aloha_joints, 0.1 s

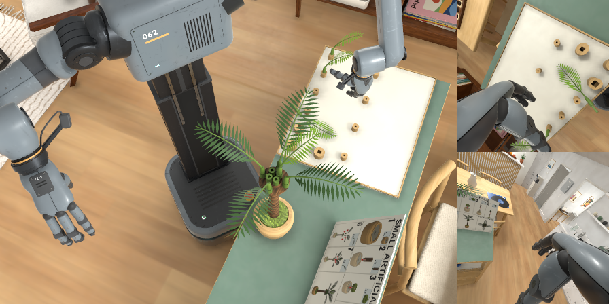R joints -7 73 41 120 -101 92 -163, 424 -360 556, 0 0 -100, 100 0 0, 96, tips 17 -13 122, 29 106 123, 6 107 125, -18 107 121. L joints 63 104 -117 105 -94 52 -138, 218 455 193, -75 -14 -65, -52 -48 71, 82, tips 17 3 124, 28 -95 125, 6 -96 125, -13 -40 67. Torso joints 936. Base. Camera 867 -141 1417, -43 12 -89, 42 90 -8
[1.103, 1.812, -2.038, 1.840, -1.647, 0.914, -2.415, 0.85, 0.017, 0.003, 0.124, 0.028, -0.095, 0.125, 0.006, -0.096, 0.125, -0.013, -0.040, 0.067, -0.124, 1.277, 0.722, 2.094, -1.762, 1.614, -2.851, 1.00, 0.017, -0.013, 0.122, 0.029, 0.106, 0.123, 0.006, 0.107, 0.125, -0.018, 0.107, 0.121, 0.936, 0.000, 0.000, 0.000]

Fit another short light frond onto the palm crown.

[1.071, 1.792, -2.036, 1.811, -1.582, 0.929, -2.190, 0.69, 0.017, -0.003, 0.124, 0.027, -0.083, 0.125, 0.006, -0.084, 0.125, -0.013, -0.040, 0.067, -0.124, 1.277, 0.722, 2.094, -1.762, 1.614, -2.851, 1.00, 0.017, -0.013, 0.122, 0.029, 0.106, 0.124, 0.006, 0.107, 0.125, -0.018, 0.107, 0.121, 0.936, 0.000, 0.000, 0.000]
